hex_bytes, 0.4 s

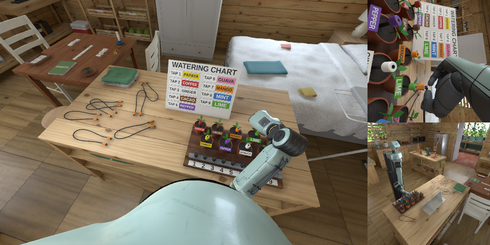R 374 570 411, 56 74 38, -51 -5 86, 5, tips 22 38 129, 24 73 131, 8 53 89, -13 48 80. Base. Camera 1548, 0 79 61, 100 0 0

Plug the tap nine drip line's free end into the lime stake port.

80D80C811800800800FEE801827801813792804800800800800800800800800800
